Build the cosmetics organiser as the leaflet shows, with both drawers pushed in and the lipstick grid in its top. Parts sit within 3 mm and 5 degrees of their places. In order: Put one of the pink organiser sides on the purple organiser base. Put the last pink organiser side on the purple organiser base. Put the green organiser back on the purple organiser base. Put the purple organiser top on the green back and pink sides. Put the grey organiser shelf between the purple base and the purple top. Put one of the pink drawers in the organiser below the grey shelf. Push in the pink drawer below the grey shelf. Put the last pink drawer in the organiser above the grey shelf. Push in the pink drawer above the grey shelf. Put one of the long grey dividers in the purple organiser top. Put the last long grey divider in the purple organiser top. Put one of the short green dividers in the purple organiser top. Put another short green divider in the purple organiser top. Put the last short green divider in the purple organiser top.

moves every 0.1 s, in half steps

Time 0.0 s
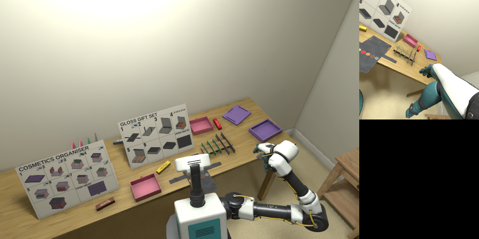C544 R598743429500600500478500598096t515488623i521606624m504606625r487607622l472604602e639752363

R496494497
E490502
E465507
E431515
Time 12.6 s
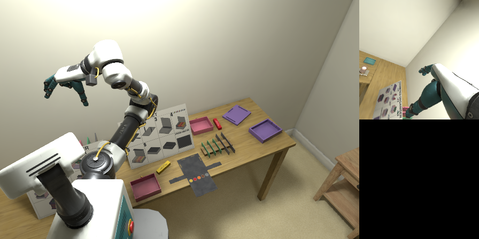C544 R407623407465594500406465501096t515488623i523606624m506606625r490540567l479539560e462657439

R487488496501496499500l500500499
R480486497500492497500l501500500
R475482500500490497500l501500500
R467480501500488497500e476488507
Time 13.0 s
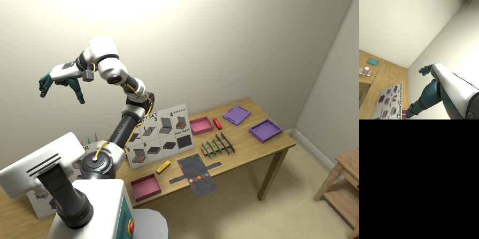C544 R404622407466594498406466496096t515488623i523606624m506606625r490540566l479539560e459656441

R458480506501486496500e486486503
R452480506500484497500e479484504
R443480509499482496500e466486509
R434482513499482496500e460486509
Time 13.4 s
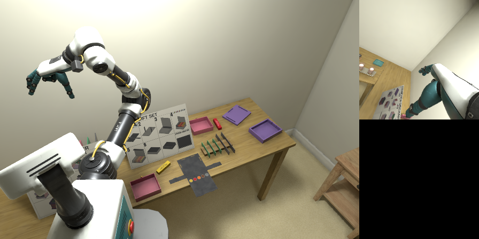C544 R394619410470595494406470484096t515488623i523606624m506606625r490540566l479539560e455653441

R424486517497482497500e458488509
R418492520497482497500e455492509
R411500524496482496500e452494509
R404508528496482496500e451498507
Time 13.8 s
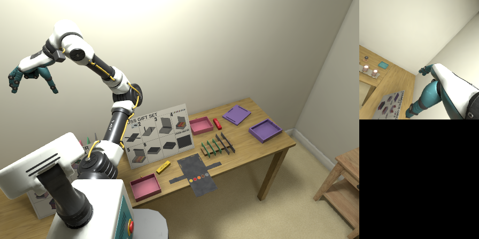C544 R377620415475596487408472472096t515488623i523606624m506606625r490540566l479539560e447650443

R398522534494484497500e451502507
R393536540494486497500e451508504
R390550545493488496500e451514504
R390564551496492496500e452518503
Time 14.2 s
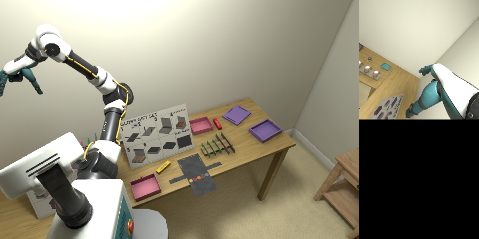C544 R356629424480596479410473465096t515488623i523606624m506606625r490540566l479539560e436652444

R393580554496494496500e455522503
R400598555496496496500e459528501
R408612558497498494500e466532500
R418628562500500494500e469536500
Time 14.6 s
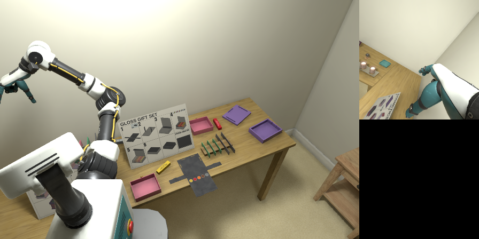C544 R336651437485596476410476463096t515488623i523606624m506606625r490540566l479539560e427658444

R429638562503504494500e473540499
R441650565506506494500e477546497
R453658566507506496500
R467662566510508496500
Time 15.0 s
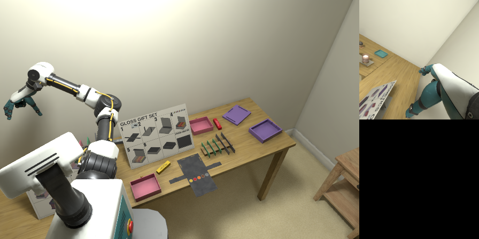C544 R325683451488597478408480465096t515488623i523606624m506606625r490540566l479539560e422667444

R480662565513510496500
R493660566518510496500
R504656564521508496500
R517648559521508496500
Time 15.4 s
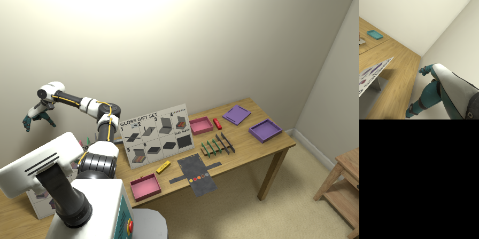C544 R324717465490599490406488469096t515488623i523606624m506606625r490540566l479539560e421677442

R525636554521506496500
R531618548523504497500
R534604542521504496500
R535590535520504494500
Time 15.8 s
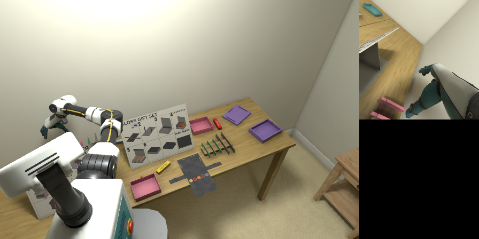C544 R330742476493600505404495471096t515488623i523606624m506606625r490540566l479539560e423686441

R533572527517502494500
R527554518513500496500
R521534513508500497500
R511516506506500500500
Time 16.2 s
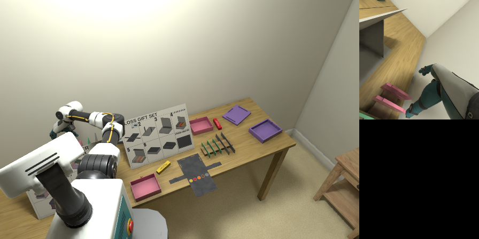C544 R335753481496599512404500471096t515488623i523606624m506606625r490540566l479539560e425690439

R506504500
hold
hold
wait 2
R503494494
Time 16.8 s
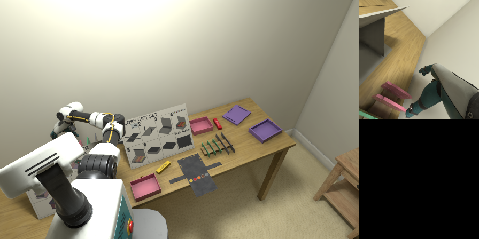C544 R335753481496599513404500471096t515488623i523606624m506606625r490540566l479539560e425690439

R504492493
R503492494
hold
R501494496
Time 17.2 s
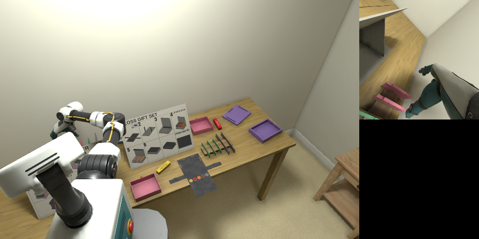C544 R335752480496599513404500471096t515488623i523606624m506606625r490540566l479539560e426689440

hold
hold
R500520500t500511501i500485501m500488500
R499542499500500497500
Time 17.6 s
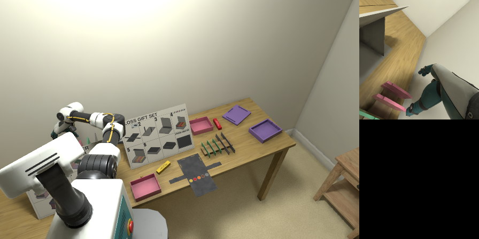C544 R336755481496599513404500471088t515494624i523596626m506599625r490540566l479539560e425690439

R501554496t500513501i500488500m500488500
R506542497501498499500t500512500i501489500m500488500
R506526497501498501500t500512500i501488500m500488500
Rt500511500i500488500m500488500
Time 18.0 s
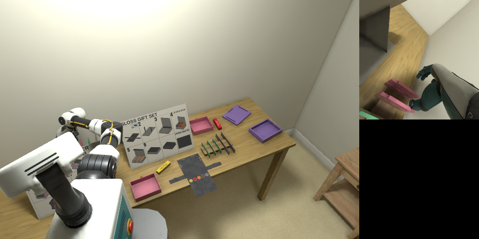C544 R336763481497599513405501470062t515507624i524582626m506586625r490540566l479539560e422698436

Rt500511500i500488500m500488500
Rt500510500i500488500m500488500
Rt500510500i500488500m500488500
Rt500510500i500494500m500489500
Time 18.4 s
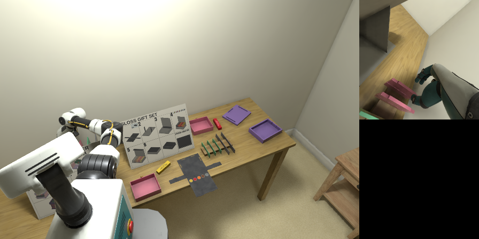C544 R336763481496599513405500470030t515522625i524566626m506569626r490540566l479539560e422698436

Rt500510500i500496500m500495500
Rt500501499i500497499m500499499
Rt500506499i499495499m500496499r500500499l500500499
R503506497t500503500i500498500m500498500r499500500l499500500
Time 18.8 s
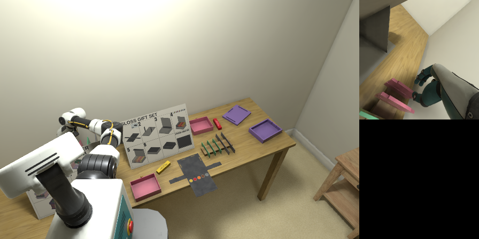C544 R336763481496599513405500470018t515529624i523561625m506563625r490540566l479539559e422698436

R503524500t501509498i499497499m500496499r500500498l500501498
R500542500501502501500t500500501i500502500m500501500r500500501l500500501
R499552499r500500501
R499552496t499497501l500500501
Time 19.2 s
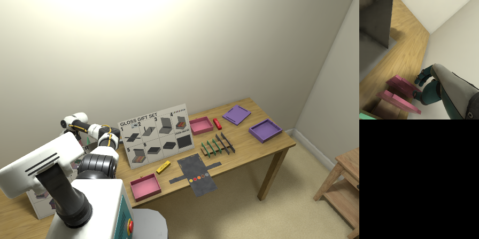C544 R336773481496599513404500471017t515530625i523562625m506563625r490540566l479539560e418703432

R500542494
R500526494
hold
hold
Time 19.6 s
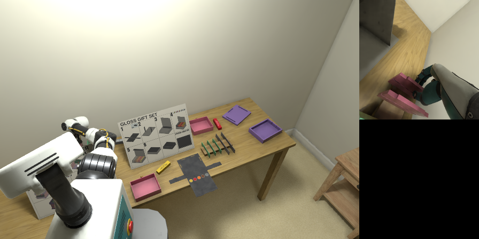C544 R335779481496599514404500471018t515530624i523563625m506563625r490540566l478539560e413706429

R504494496
hold
hold
Rt500506500i500497501m500496501
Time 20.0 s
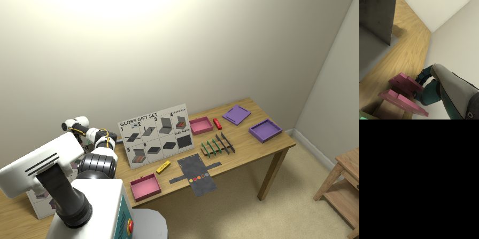C544 R336779481496599514404500471017t515530624i523563625m506563625r490540566l478539560e414706429

hold
Rt500506500i500495500m500495500
Rt500505500i500493500m500494500
Rt500505500i500494500m500494500
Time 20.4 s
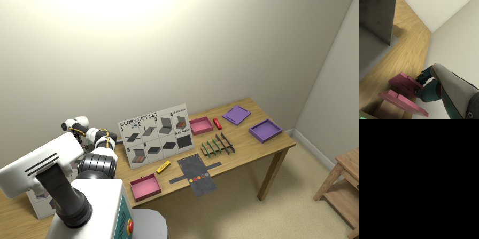C544 R335778481496599514404500471006t515536625i524557626m506557626r490540566l478539560e414706429

Rt500501500i500497500m500499500
Rt501508497i499497498m500498498r500500499l500500499
Rt502515494i499494497m500495496r500500497l501500497
Rt502519492i498492496m500492495
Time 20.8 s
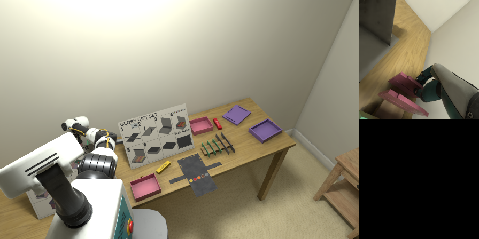C544 R336779481496599514404500471003t515538624i524556626m507557625r490540564l479539558e414706429

Rt502517493m499492496r500500497l501501497
Ri498491497r500500497
R501492496r500500497l500500498
R503486497t502516494r500500497l500500498
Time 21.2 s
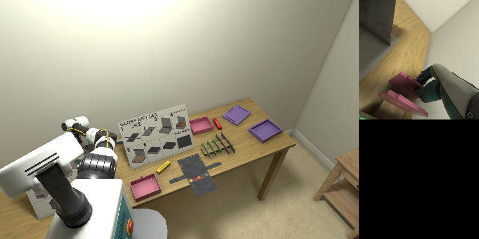C544 R335778481496599514404500471003t515538624i524556626m506557625r490540561l479540555e414706429

R503466497
R503448497r500501497l500501498
R503442497
R501448496
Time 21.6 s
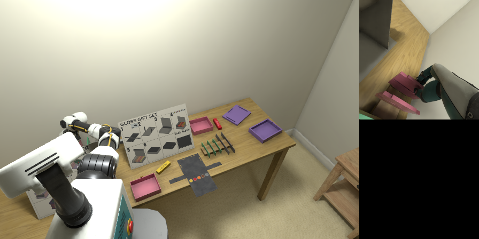C544 R335771481496599514404500471003t515538624i524556626m506556625r490541558l478541553e419703433

R501466496r500501498l500501498
hold
hold
Rt501516494i498490496r499502499
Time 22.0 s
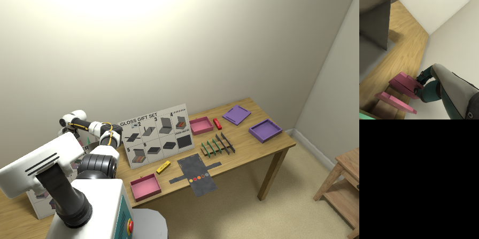C544 R335767481496599514404500471003t515538624i524556626m506556625r490542556l478542551e420700434

hold
R497488494499504496500
R484476490497514489500
R472458489496526482500
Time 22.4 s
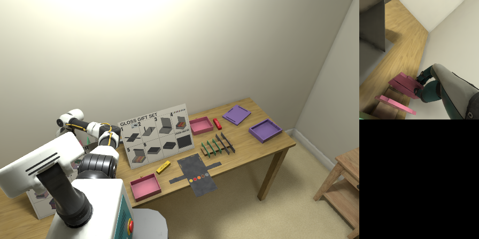C544 R333765480502599512403504477003t515538624i524556626m506556625r489543556l478542551e419701433

R465444487496536476500
R469432489497546472500
R480424492499550467500
R501420493500552469500
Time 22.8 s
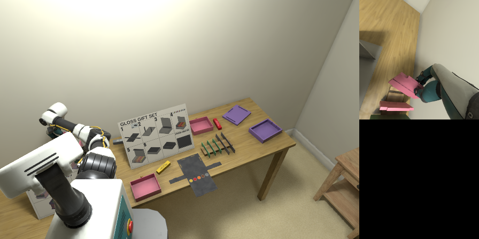C544 R329751479524597505403524508003t515538624i524556626m506556625r489543556l478542551e407703429

R524418493503554472500
R544418493507556476500
R558418493507556479500
R565424489508556483500
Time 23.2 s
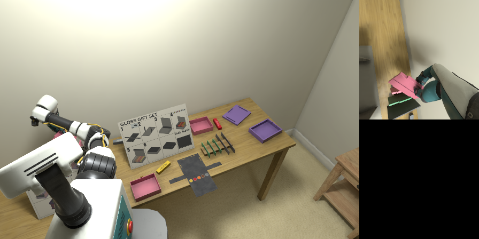C544 R338735477540592496419537545003t515538624i524556626m506556625r489543556l478542551e406700430

R565430483508558486500
R557448477510556490500
R548466475508556494500
R537482477507546496500
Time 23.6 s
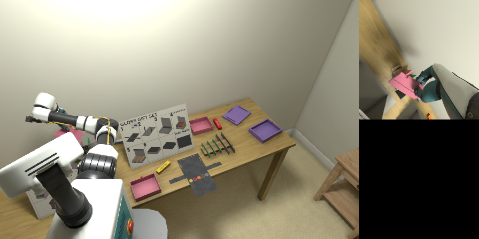C544 R348727473541590486445537575003t515538624i524556626m506556625r489543556l478542551e416694436

R527492482503534497500
R516496487501520499500
hold
hold
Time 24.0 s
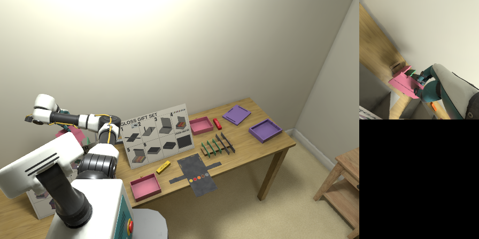C544 R351726471539590482455536582003t515538624i524556626m506556625r489543556l478542551e420691438

hold
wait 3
R503498497
hold
hold
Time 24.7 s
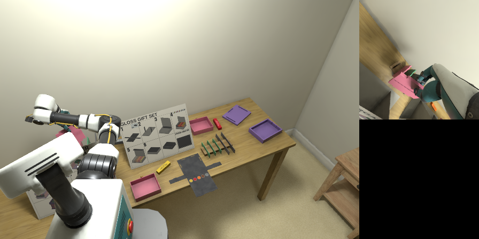C544 R351727471540590482455536582003t515538624i524556626m506556625r489543556l478542551e420691438

hold
B499500500
B495499499
B489498498
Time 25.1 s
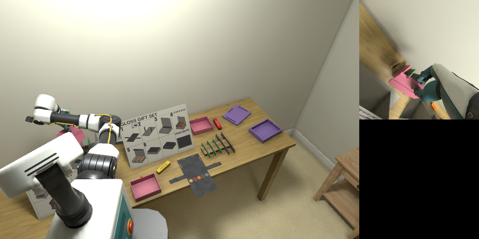C544 R352727471540590482455536582003t515538624i524556626m506556625r489543556l478542551e421691439

B483497498
B477495497
B472494495
B467493494
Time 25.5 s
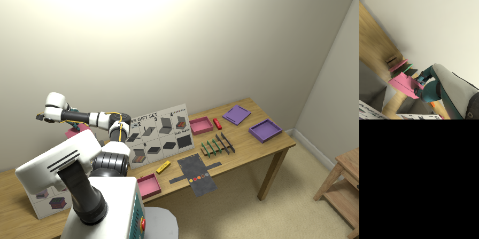C544 R362727474540590482456536582003t515538624i524556626m506556625r489543556l478542551e432690441

B463493494
B458492494
B453491493
B450490492
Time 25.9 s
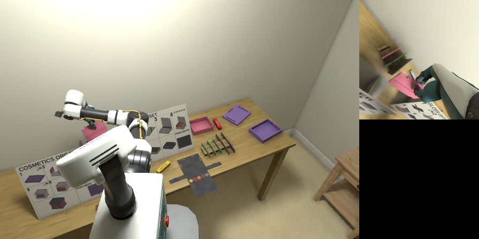C544 R386727479539590481458536583003t515538624i524556626m506556625r489543556l478542551e452690444

B446489491
B442488490
Rt502516494i498490496m500493497 B440488490
B440488490
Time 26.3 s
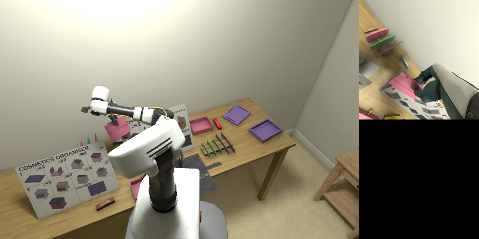C544 R416727485539590480460536584003t515538624i524556626m506557625r489543556l478542551e479691448

B438488490
B436488490
B436488490
B438488490
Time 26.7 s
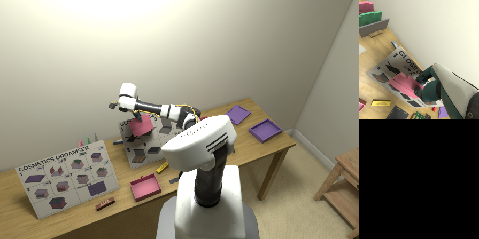C544 R448727490538590478463536585003t515538624i524556625m506557625r489543556l478542551e510691451

B438488490
B440488490
B442488491
B445489491
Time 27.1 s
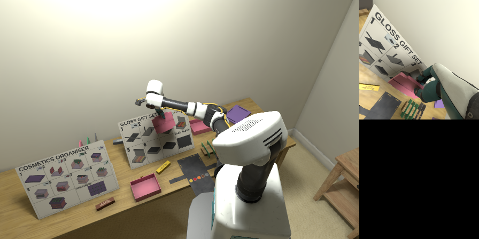C544 R475726494537590477465536586003t515538624i524556625m506557625r489543556l478542551e539691454

B447490492
B451490492
B455491493
B458492493
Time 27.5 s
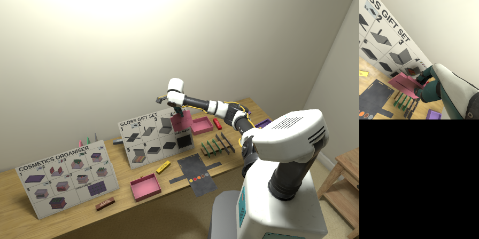C544 R501726497537590477467536587003t515538624i524556625m506557625r489543556l478542551e564691455

B463493494
B469494495
B474495496
B479496497
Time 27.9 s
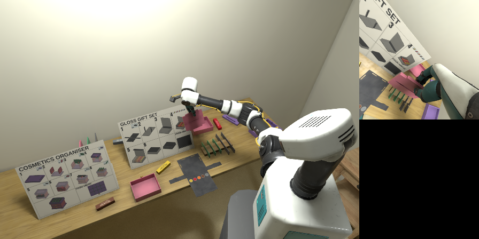C544 R517726498536590476468536588003t515538624i524556625m506557625r489543556l478542551e580691455

B485497498
B492498498
B497499499
B498497500
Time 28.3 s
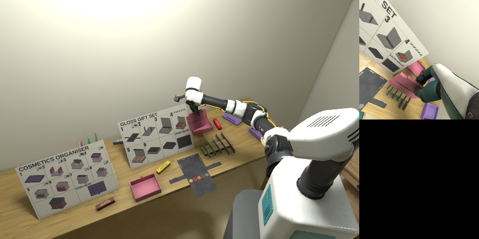C544 R523727499536590476469536588003t515538624i524556625m506557625r489543556l478542551e585691456

B497493499
B495489498
B493484497
B491480497
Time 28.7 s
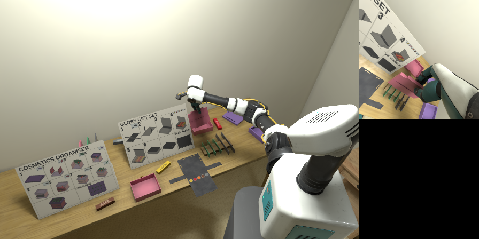C544 R526727504536590476469536588003t515538624i524556625m506557625r489543556l478542551e588691460

B489476496
B488473495
B487470494
B485467494
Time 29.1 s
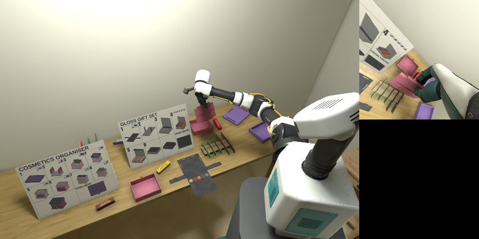C544 R536727516536590475471536589003t515538624i524556625m506557625r489543556l478542551e597691470

B484465494
B484464494
B483463493
B483463493
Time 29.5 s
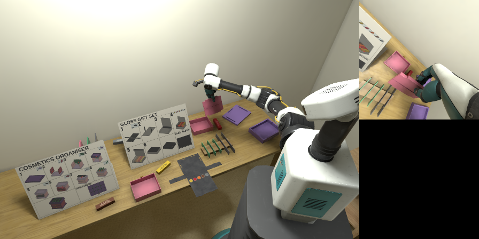C544 R548727529535590474472536589003t515538624i524556625m506557625r489543556l478542551e609691483

R501494496 B483463494
Rt503516494i498489495 B484463494
B484464494
B485467494
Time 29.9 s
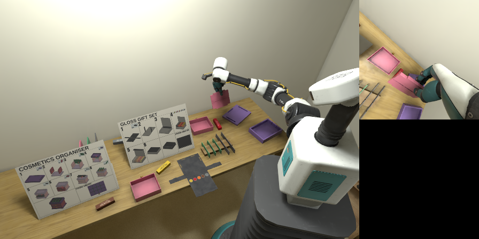C544 R563727546535590474474536590003t515538624i524555625m506557625r489543556l478542551e621691497

B486470494
B488473495
B490476496
B491480497
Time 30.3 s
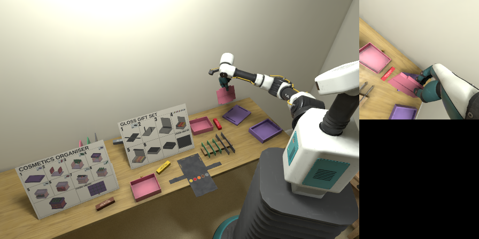C544 R573726556534590473475536590003t515538624i524555625m506557625r489543556l478542551e631691507

B493484497
B495488498
B497493498
hold
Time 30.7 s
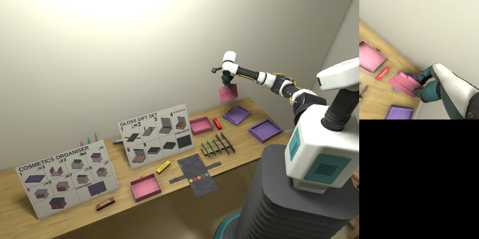C544 R577727560534590473476536590003t515538624i524555625m506557625r489543556l478542551e636691512

hold
hold
hold
hold
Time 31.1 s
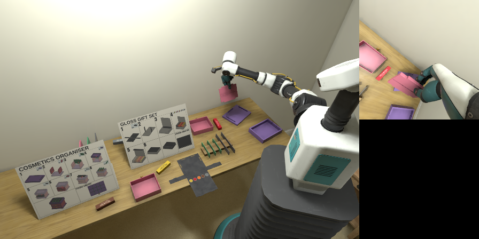C544 R576726559534590473476536590003t515538624i524555625m506557625r489543556l478542551e636691512

hold
hold
hold
R502498497500502500500
R510512506503512499500
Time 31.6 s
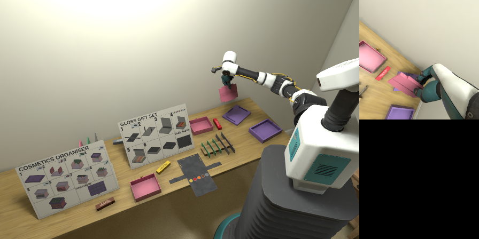C544 R577727560534590473476536590003t515538624i524555625m506557625r489543556l478542551e636691512

R522530518506526501500
R540552531509540501500
R555566540512552500500
R569574544516558500500
